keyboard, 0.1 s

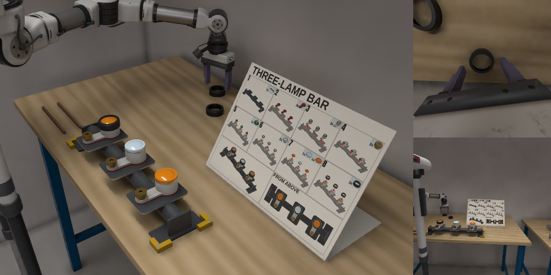R 33 673 1397, 0 100 -1, -78 0 63, 78. Base. Camera 711, 0 54 84, 100 1 0

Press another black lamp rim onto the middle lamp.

> f7
